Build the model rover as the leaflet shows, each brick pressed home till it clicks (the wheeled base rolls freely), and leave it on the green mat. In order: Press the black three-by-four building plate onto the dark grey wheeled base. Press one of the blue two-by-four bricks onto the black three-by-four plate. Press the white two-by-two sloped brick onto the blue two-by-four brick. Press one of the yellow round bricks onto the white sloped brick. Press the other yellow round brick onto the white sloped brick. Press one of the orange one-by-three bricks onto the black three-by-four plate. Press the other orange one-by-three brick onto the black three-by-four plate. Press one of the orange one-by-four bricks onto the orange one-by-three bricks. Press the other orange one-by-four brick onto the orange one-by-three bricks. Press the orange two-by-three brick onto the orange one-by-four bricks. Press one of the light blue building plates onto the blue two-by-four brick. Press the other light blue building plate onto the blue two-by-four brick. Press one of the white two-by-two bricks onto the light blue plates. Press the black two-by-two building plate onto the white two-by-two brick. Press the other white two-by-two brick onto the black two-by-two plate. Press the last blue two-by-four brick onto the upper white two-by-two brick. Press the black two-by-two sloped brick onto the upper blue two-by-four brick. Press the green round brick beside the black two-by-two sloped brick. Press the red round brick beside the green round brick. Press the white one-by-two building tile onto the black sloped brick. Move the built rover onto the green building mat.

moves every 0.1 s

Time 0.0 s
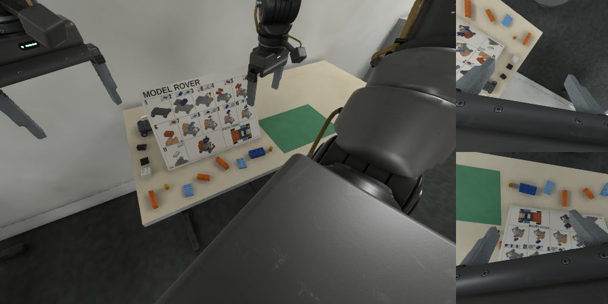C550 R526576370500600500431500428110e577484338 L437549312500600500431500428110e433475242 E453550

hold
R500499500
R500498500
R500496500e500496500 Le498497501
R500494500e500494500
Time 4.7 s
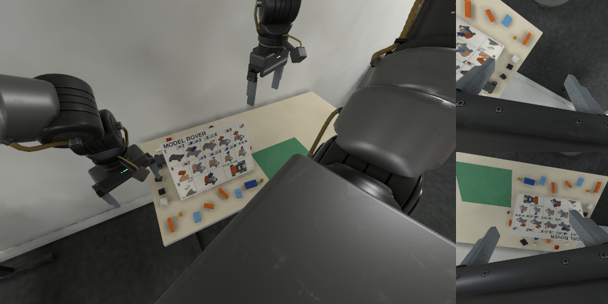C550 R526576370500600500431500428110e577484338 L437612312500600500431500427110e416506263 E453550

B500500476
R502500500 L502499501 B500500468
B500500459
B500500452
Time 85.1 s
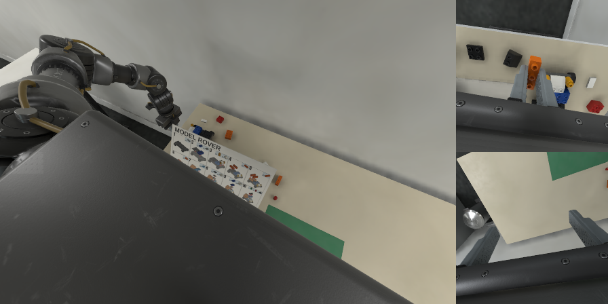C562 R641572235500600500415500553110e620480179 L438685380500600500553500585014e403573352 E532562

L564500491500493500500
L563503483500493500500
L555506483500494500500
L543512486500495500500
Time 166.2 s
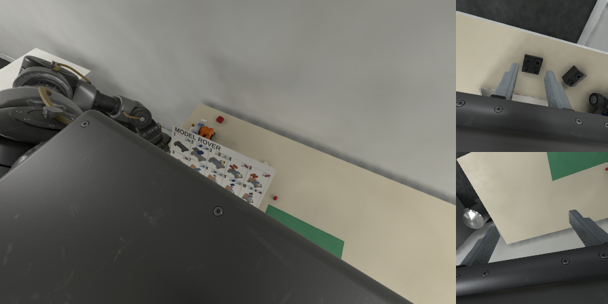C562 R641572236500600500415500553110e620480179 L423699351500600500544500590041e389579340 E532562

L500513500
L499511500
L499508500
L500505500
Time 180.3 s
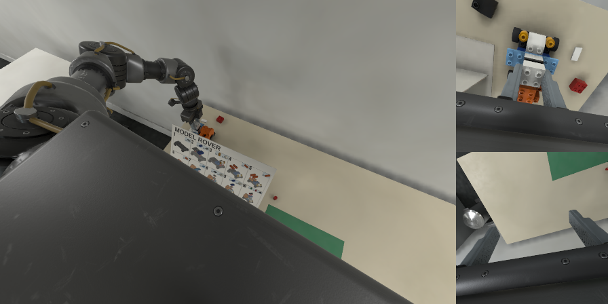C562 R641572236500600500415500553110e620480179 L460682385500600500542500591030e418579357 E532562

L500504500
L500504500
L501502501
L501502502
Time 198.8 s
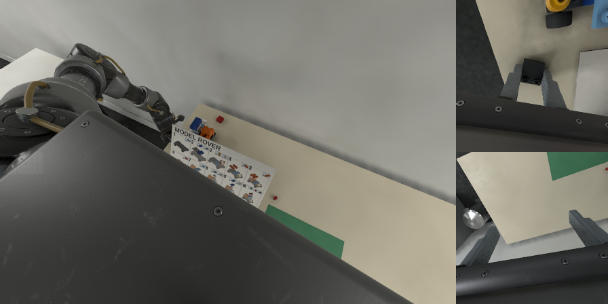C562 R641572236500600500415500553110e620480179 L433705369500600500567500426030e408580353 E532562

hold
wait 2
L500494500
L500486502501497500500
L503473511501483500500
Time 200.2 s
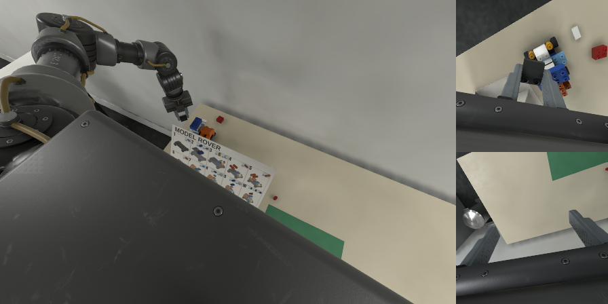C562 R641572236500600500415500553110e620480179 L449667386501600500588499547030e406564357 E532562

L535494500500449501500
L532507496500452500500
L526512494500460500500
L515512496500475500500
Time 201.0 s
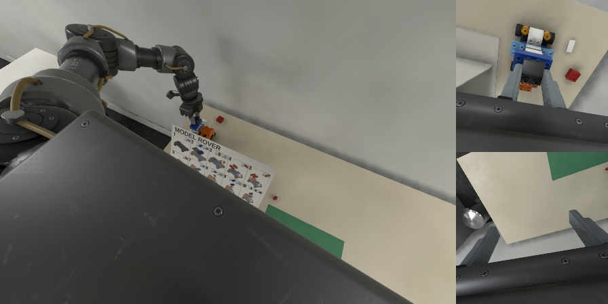C562 R641572236500600500415500553110e620480179 L461671385500600500542500591030e416570359 E532562

hold
L500502500
L499503500
L499504500
hold
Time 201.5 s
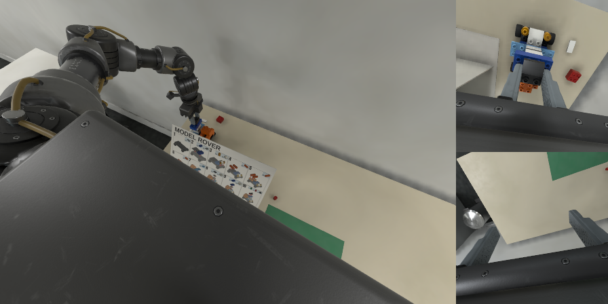C562 R641572236500600500415500553110e620480179 L461672385500600500542500591030e416571359 E532562

hold
hold
L501502500
L500503500500501500500
L500504499
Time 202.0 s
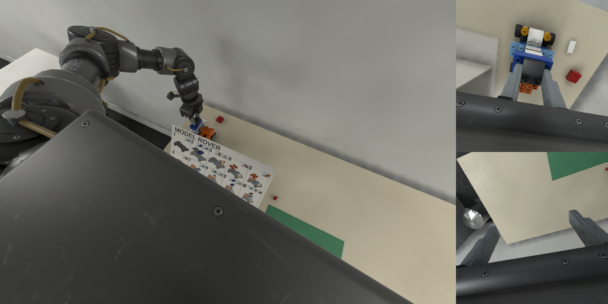C562 R641572236500600500415500553110e620480179 L461673385500600500543500590030e416571359 E532562

hold
L499502498
hold
L499504499
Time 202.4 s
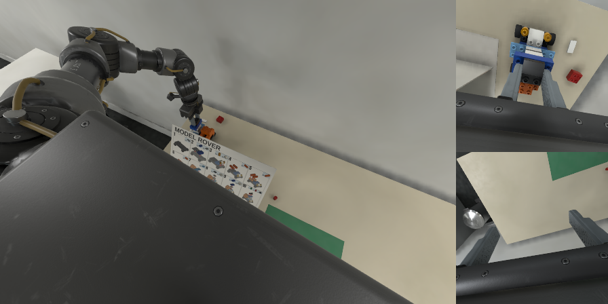C562 R641572236500600500415500553110e620480179 L461673384500600501543499590030e416571359 E532562

L499506500
L500508500
L499509500
hold
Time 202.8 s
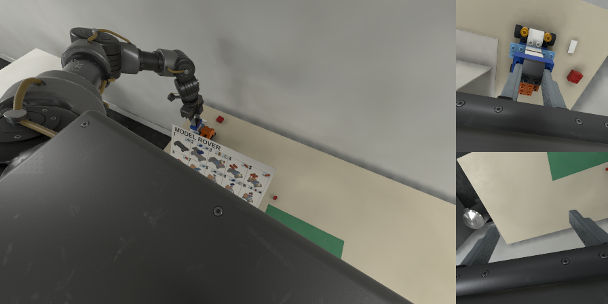C562 R641572236500600500415500553110e620480180 L461674385500600500543500590030e417572360 E532562

hold
hold
L499504500
L500502499
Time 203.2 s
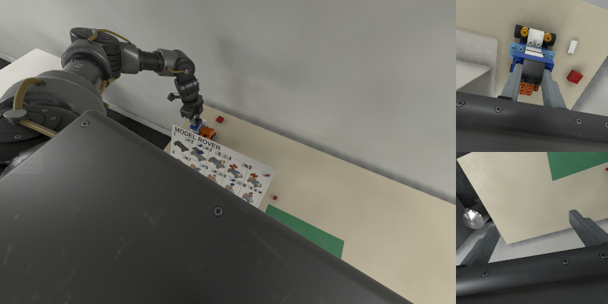C562 R641572236500600500415500553110e620480180 L461674385500600500543500590030e417572359 E532562

hold
L500501499500500500515
L499501499500500500507
hold
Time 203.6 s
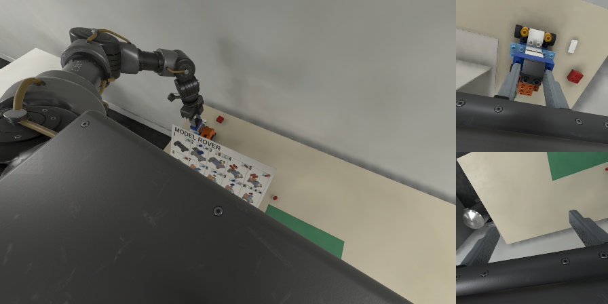C562 R641572236500600500415500553110e620480179 L462674384500600500543499590043e417572359 E532562

L499501500
L500498500
L500487500
L503475498500502500500e496484503
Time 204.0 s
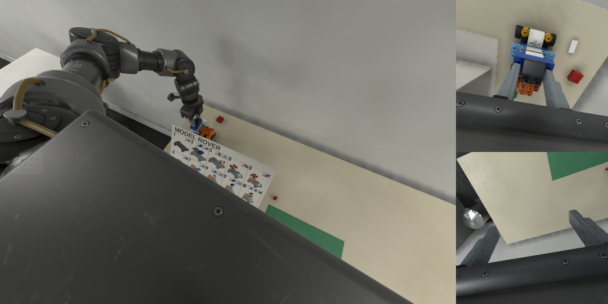C562 R641572235500600500415500553110e620480179 L461673384500600500543500590037e416571359 E532562

L515473489500515500500
L529481479500530500492
L538500473500540500500
L541517472500542500500
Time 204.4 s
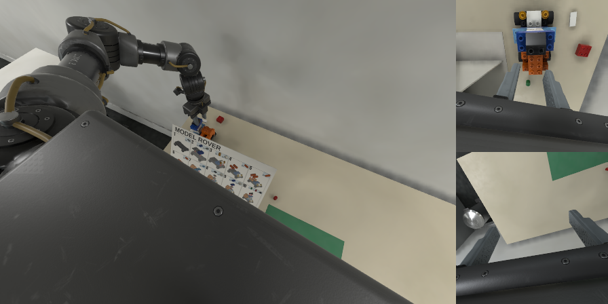C562 R641572236500600500415500553110e620480179 L471666378501600501570499572032e420568361 E532562

L540531473499541500500
L538538474499539500500
L533542476500535500500e541524500
L530545477500531500500
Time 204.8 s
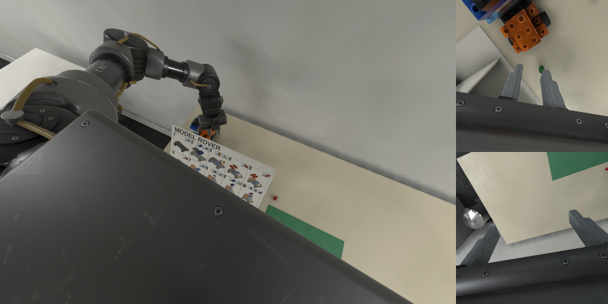C562 R641572235500600500415500553110e620480179 L485680367500600499596500527029e434576362 E532562

L526542482501527500500
L522537485500522500500
L517529488500517500500
L512522491500513499500
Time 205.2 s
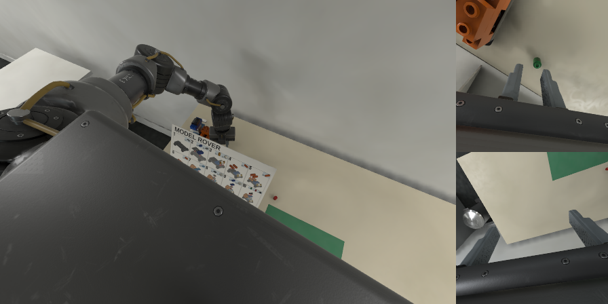C562 R641572236500600500415500553110e619480179 L494694361499600499600501496029e447585359 E532562

L507513495501508499500
hold
hold
hold
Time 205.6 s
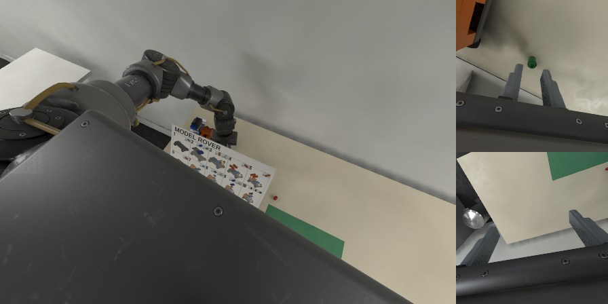C562 R641572236500600500415500553110e620480179 L496697360500600500599500489029e450587358 E532562

L499508500
L499516500
L499518499
L501513500500499500500
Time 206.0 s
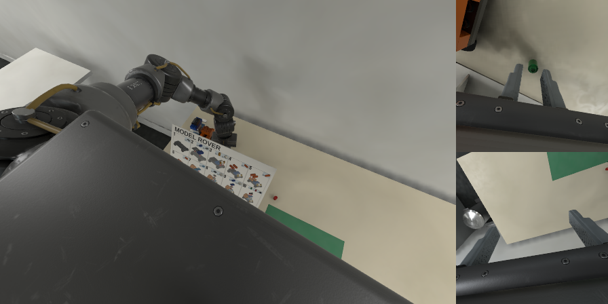C562 R641572236500600500415500553110e620480179 L496702360500600500599500489029e451590357 E532562

L500508500
L500505500
hold
L500501500
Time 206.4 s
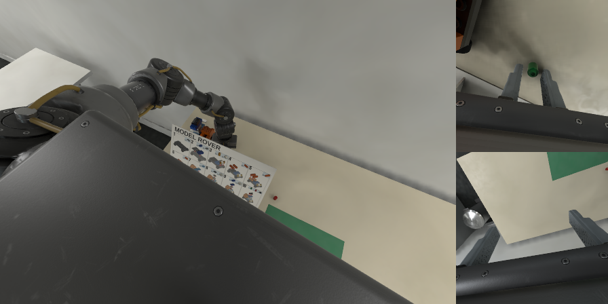C562 R641572236500600500415500553110e619480179 L496704360500600500599500490029e452592356 E532562

hold
L500500500500500500471
hold
hold
hold
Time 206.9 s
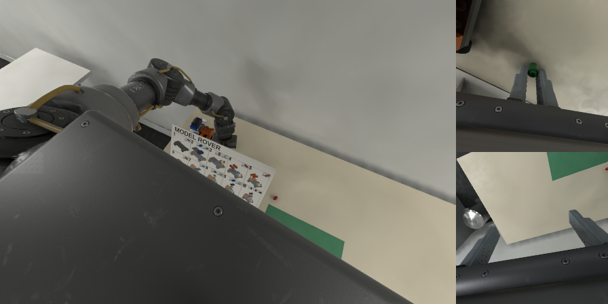C562 R641572236500600500415500553110e619480179 L496704360500600500599500490014e452592356 E532562

hold
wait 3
L500494500
L498486501500501500500
L490472505500503500500
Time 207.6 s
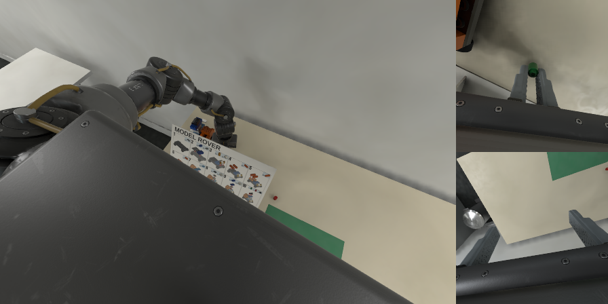C562 R641572236500600500415500553110e619480179 L496702360500600500599500489014e451590357 E532562

L481461508500505500500
L473450511500507500500e466460516
L469445513499508500500
L465443516499509500500
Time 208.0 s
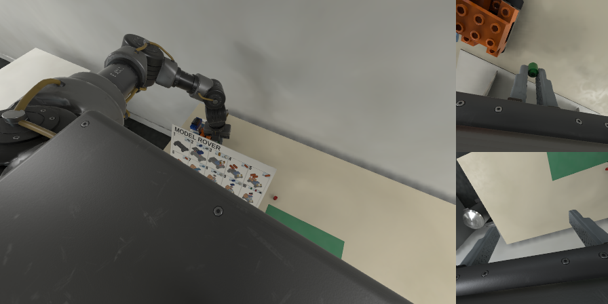C562 R641572235500600500415500553110e620480179 L487685364500600501598500481014e439576362 E532562

L463445517499510501500
L458451518499511501500
L454459519499512501500
L452481520499512500500
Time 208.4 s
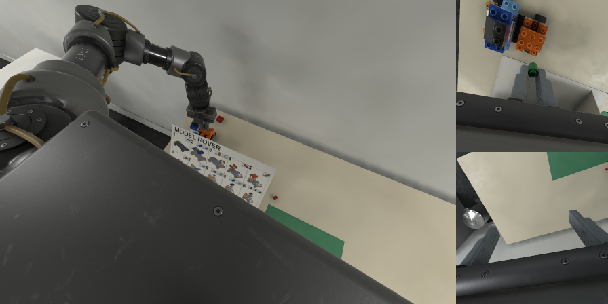C562 R641572236500600500415500553110e619480179 L471665371500600500595500467014e421562363 E532562

L456501518500511500500
L471516512500507500500
L487518506
L499516501
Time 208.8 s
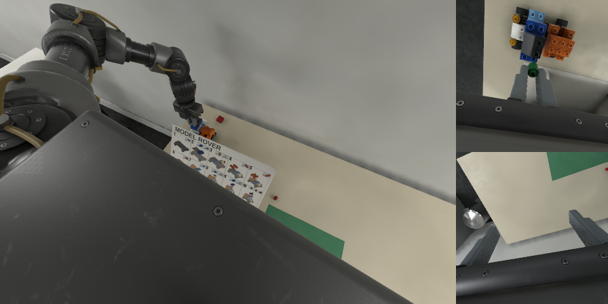C562 R641571235500600500415500553110e620480179 L459668376500600499591500458014e414562360 E532562

L501511500e505504501
L501506500
L500502500
hold
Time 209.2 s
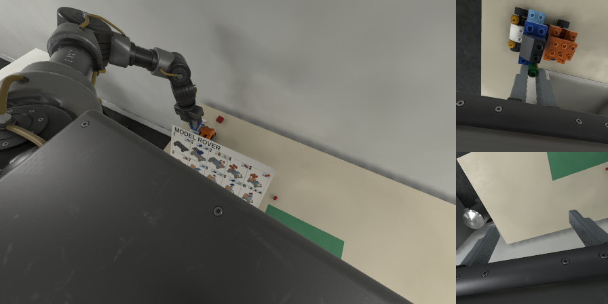C562 R641572236500600500415500553110e620480179 L459672376500600500591500458014e414563360 E532562

hold
hold
L500501501
L501502501
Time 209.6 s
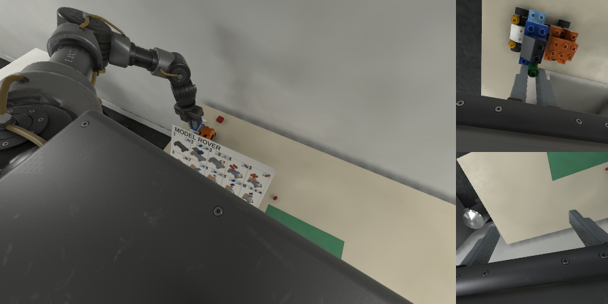C562 R641572236500600500415500553110e620480179 L459672376500600500591500458014e414563360 E532562

L500502501
L500501501
hold
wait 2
L501502500
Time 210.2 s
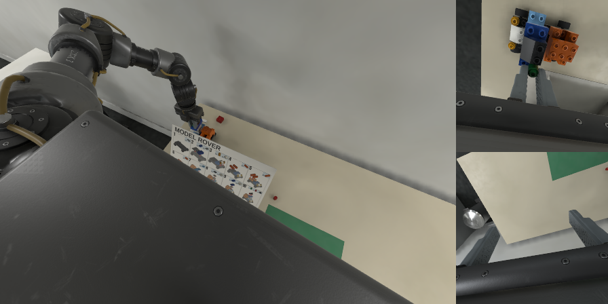C562 R641572236500600500415500553110e620480179 L459672376500600500591500458014e415564360 E532562

L501504501
L501504501
L501502501
L501501501
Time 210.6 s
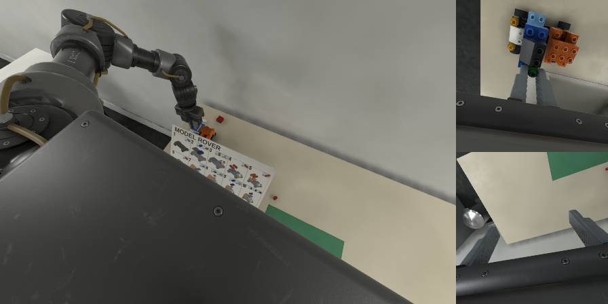C562 R641572236500600500415500553110e620480179 L460673377500600500591500458014e416564360 E532562

L501502501
L501503501
L500505501
L500506501
